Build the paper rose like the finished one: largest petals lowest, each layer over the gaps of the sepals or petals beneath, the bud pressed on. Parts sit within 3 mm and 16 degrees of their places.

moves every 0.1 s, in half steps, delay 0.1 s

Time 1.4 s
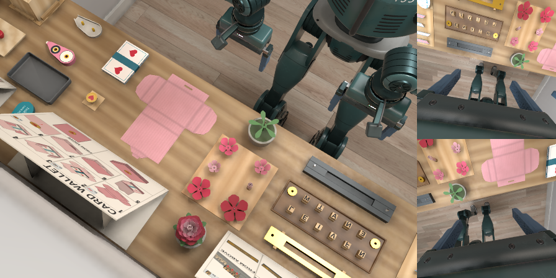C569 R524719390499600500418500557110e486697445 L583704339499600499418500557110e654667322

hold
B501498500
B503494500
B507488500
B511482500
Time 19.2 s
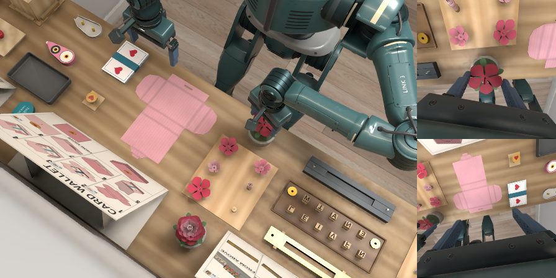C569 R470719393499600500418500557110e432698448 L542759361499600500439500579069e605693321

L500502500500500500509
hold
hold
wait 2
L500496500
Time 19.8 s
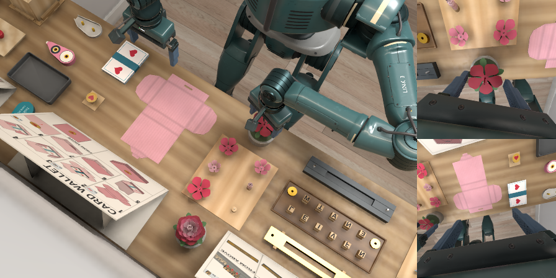C569 R470719393499600500418500557110e432698448 L542759361499600500439500579078e605693321

L500490500
L500482500
L500476500
L496468494500498500500
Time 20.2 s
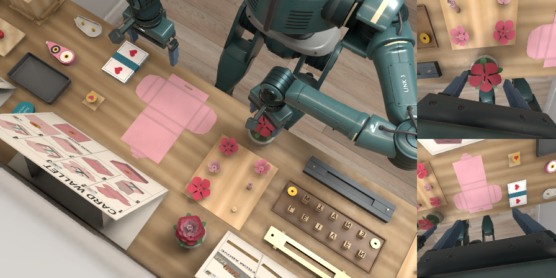C569 R470719393499600500418500557110e432698448 L542756361499600500439500579078e605692321

L487464487
L474466477500496500500
L467474468500494500500
L460486461500492500500
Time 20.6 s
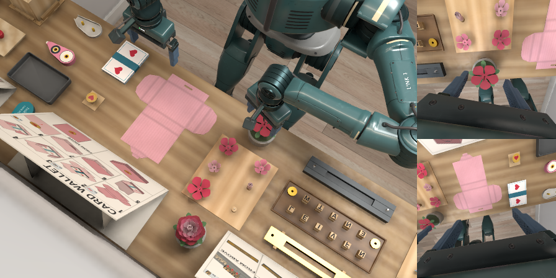C569 R470719393499600500418500557110e432698448 L539749358499600500437500578078e604689321

L459498459500490500500
L456504456498488499500e474496502
Re499496502 L451506450497488501500
L444508446499488502500
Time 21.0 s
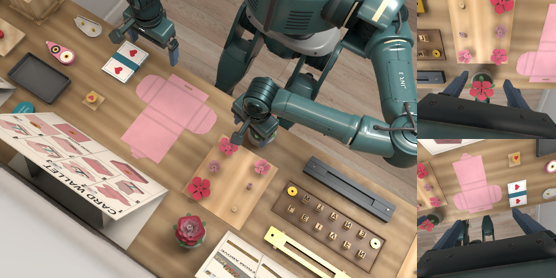C569 R470719393499600500418500557110e432698448 L530749349500600499432500573078e600688321

L441510442500486500503
L443512443500486500500
L444514446499488502497
L447518451499490502500
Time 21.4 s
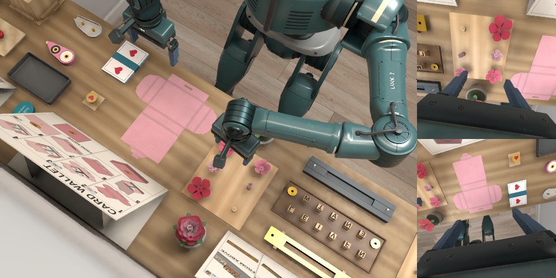C569 R470719393499600500418500557110e432697449 L518751337500600500425500566081e592689322

L448524453498490499500
L450530454498490499500
L453534459499492502500
L460536463499494502500
